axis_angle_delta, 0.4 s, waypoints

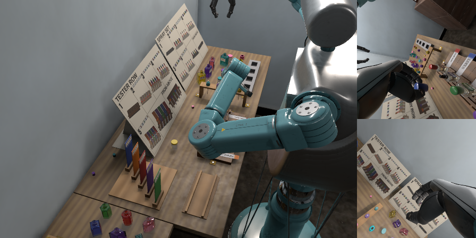R 465 -401 398, 0 0 -100, 98 18 0, 36, tips 14 22 125, 24 73 126, 6 72 126. L 386 -126 208, 46 0 -89, -1 100 0, 15, tips 16 -32 124, 24 -61 125, 6 -61 125. Base. Camera 148 934 1030, 27 -69 -67, -93 -36 0

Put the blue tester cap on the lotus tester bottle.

right position: 0.0 0.0 0.0; gripper: 3.6; thumb: 0.0 0.0 0.0; index: 0.0 0.0 0.0; middle: 0.0 0.0 0.0
left position: -2.4 -2.6 -5.1; rotation: -0.01 -0.02 -1.00 2.0; gripper: 0.1; thumb: 0.1 -1.0 -0.2; index: -0.1 0.5 -0.2; middle: 0.0 0.5 -0.2
base: 0.0 0.0 0.0
